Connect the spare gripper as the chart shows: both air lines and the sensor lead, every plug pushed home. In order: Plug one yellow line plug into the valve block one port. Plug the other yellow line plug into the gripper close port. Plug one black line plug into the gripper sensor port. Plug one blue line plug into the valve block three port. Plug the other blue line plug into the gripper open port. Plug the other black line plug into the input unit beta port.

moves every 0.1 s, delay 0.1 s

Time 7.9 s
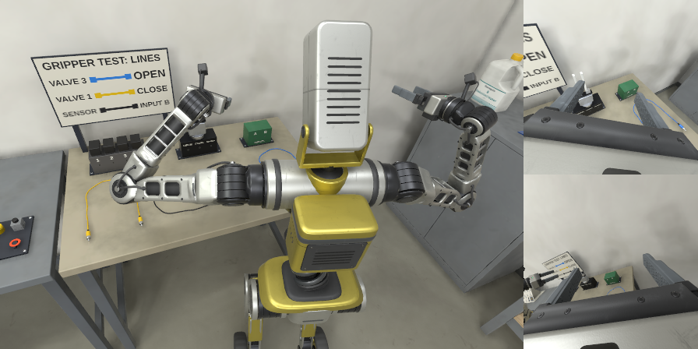C542 R614600462445507583582523553110e666665419 L469624475506540592597518486090e421653399

L461531503489467497500
L462531502489467496497e502495518
L463531502490467495500e502492516
L464530501491467494496e501492513
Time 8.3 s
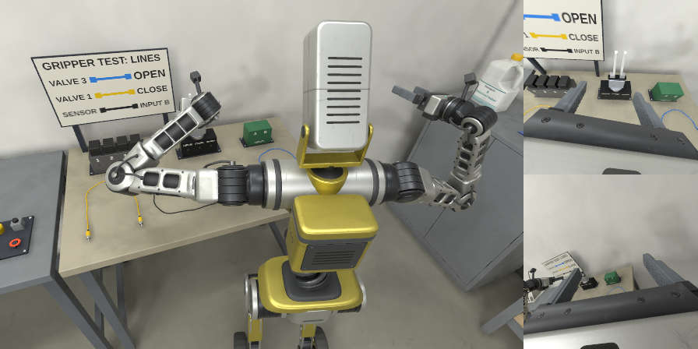C542 R614600463445507583582523552110e666665419 L452638477465555576593516532083e420647402

L467529500492469493500e502492512
L470528500493471492496e501486509
L470528499494470492500e498478504
L469528496495469491496e500477505
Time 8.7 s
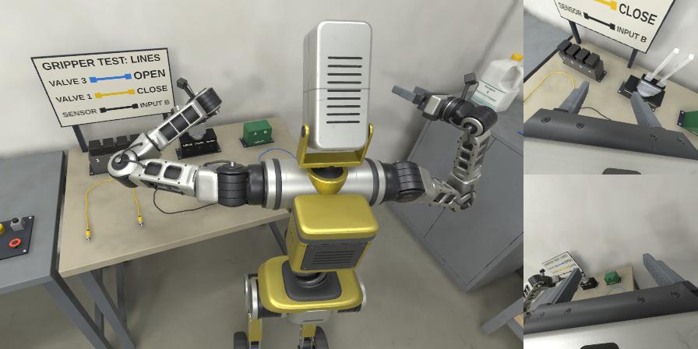C542 R614600463445507583582523552110e666665419 L437650477441567545570514570075e421642407

L469528492496468491500e499481503
L470527488498467492495e500488502
Re499500500 L471524483499466492500e500491499
Re500500501 L472523480500467493495e499494496
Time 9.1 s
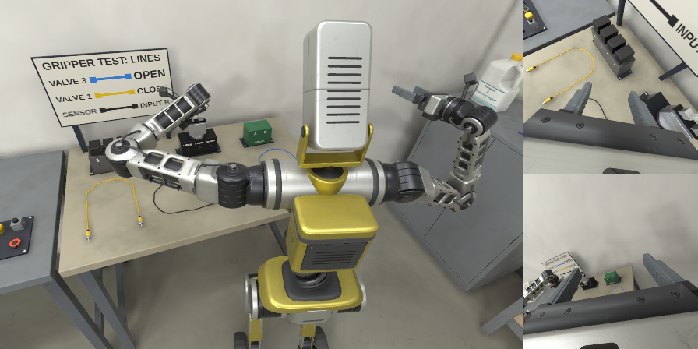C542 R614600463445507583582523552110e666665419 L423662474437577510529512595066e421634408

L472521476502467494500e499498492
Re500500502 L473519471502466495496e497498488
L474517466502465497500e497498485
L474515463503465498495e497500481
